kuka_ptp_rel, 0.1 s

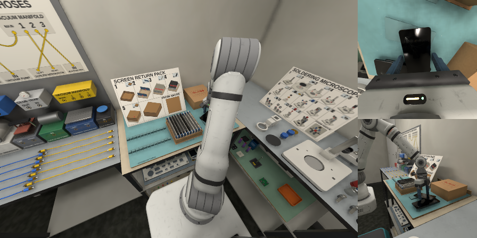R joints 36 25 111 -6 39 38, 462 -310 35, 4 -11 -99, 94 35 0, 77. Torso joints 380. Base. Head -23 46. Camera -3 119 612, 64 -27 -72, -39 -92 0

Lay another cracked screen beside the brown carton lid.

GRIP(71.2)
